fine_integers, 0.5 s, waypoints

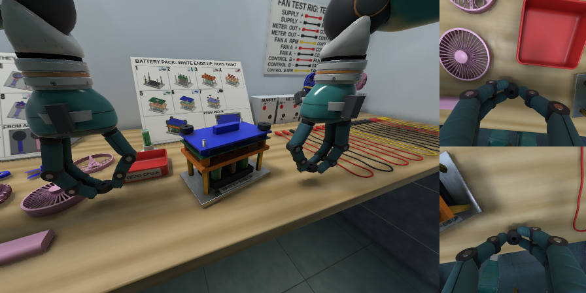R 425 -215 47, 0 0 -100, 11 -99 0, 16, tips 0 -17 145, 12 16 146, -12 16 146. L 410 162 43, 0 0 -100, 29 -96 0, 15, tips 0 17 145, 12 -14 146, -12 -16 146. Head -6 25. Camera 195 -9 201, 90 -9 -42, -10 -99 0
42494,-21467,4709,-31368,-1677,7,1567,0,-1698,14542,1151,1567,14571,-1152,1591,14642,41025,16217,4282,31061,4682,-11,1502,0,1679,14513,1151,-1449,14634,-1151,-1616,14577,-1037,4360

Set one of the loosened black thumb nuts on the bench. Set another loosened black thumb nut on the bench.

42301,-21471,4138,-31376,-1598,-4,87,0,-477,14069,1151,967,14371,-1152,691,14242,40979,16482,3876,31112,4396,8,60,0,979,14313,1152,-849,14435,-1152,-1216,14477,-1069,4336
